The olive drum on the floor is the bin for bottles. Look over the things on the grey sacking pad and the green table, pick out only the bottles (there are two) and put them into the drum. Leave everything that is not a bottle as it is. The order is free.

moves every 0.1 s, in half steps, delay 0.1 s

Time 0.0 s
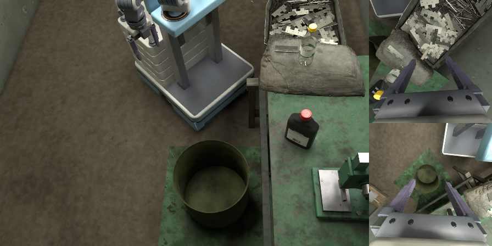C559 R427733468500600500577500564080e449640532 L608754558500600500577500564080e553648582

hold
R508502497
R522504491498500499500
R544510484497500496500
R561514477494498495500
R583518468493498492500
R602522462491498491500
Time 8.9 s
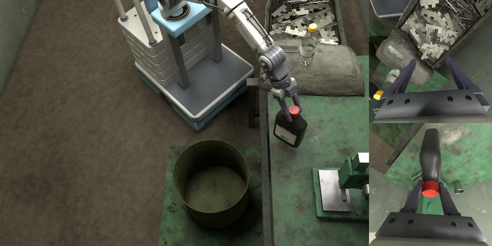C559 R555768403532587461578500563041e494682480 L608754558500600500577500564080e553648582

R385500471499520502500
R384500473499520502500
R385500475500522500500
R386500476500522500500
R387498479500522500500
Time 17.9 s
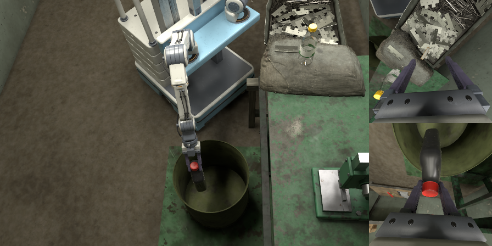C559 R454861393501587450600500502041e452747469 L608754558500600500577500564080e546717585

R500612500499500502500
R499612497
R500612500
R500610500
R499612502
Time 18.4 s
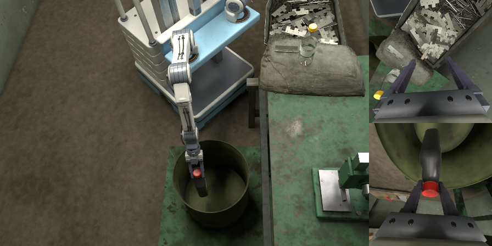C559 R454885393501587450600500502041e452765460 L608754558500600500577500564080e546717585

R499612502
R499612502498498499500
R497610501
R497608501
R499598502500500500500
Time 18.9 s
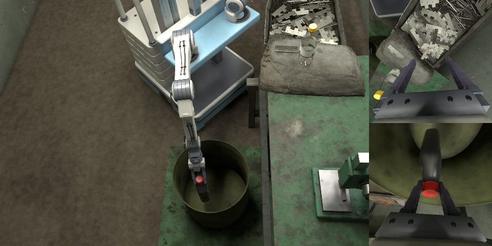C559 R453908393501586450600500503041e452786455 L608754558500600500577500564080e546717585

R500584500
R502566501
R502548501
R502528501
R500512500
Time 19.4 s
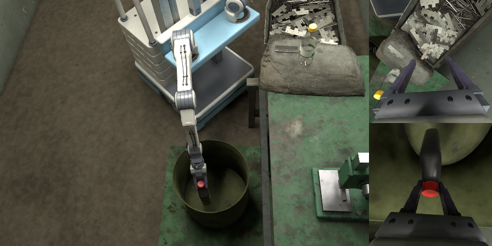C559 R453926393501586450600500503041e452803455 L608754558500600500577500564080e546717585

hold
hold
R499502502
R499504502
R500510500
R500512500
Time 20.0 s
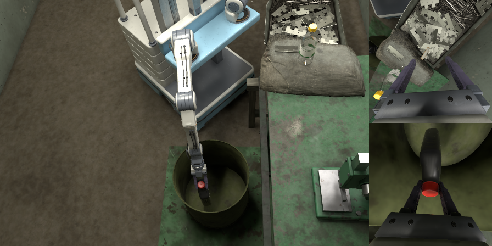C559 R453928393501586450600500503041e452805455 L608754558500600500577500564080e546717585

R500514500
R500512500
R500514500
R500514500
R500514500
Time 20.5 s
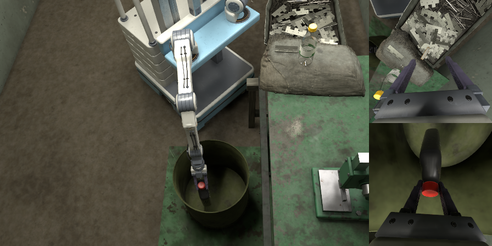C559 R453930393501586450600500503041e452808455 L608754558500600500577500564080e546717585

R500512500
R499514502
R500514500
R500514500
R500514500
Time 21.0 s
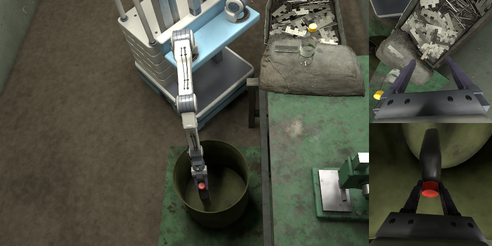C559 R453934393501586450600500503041e452812456 L608754558500600500577500564080e546717585

R500514500
R500514500
R500514500
R500514500
R500514500
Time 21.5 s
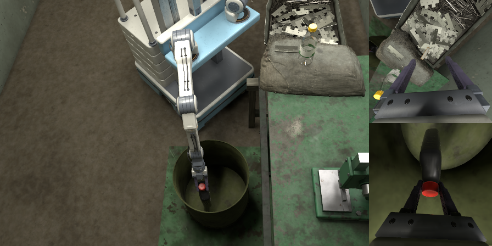C559 R453937393501586450600500503041e452815457 L608754558500600500577500564080e546717585

R500514500
R500514500
R500516500
R500516500
R500514500
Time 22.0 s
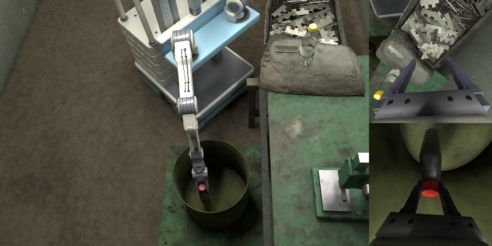C559 R453940394501587450600500503041e452819458 L608754558500600500577500564080e546717585

R500514500
R500514500
R500514500
R500512500
R499514502
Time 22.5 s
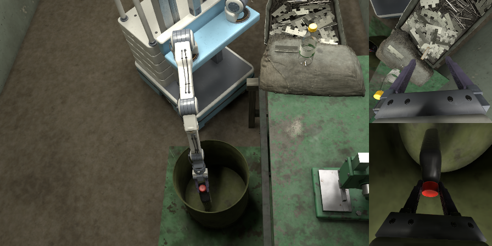C559 R453943393501586450600500503041e452823459 L608754558500600500577500564080e546717585

R500514500
R500514500
R500514500
R500514500
R500512500
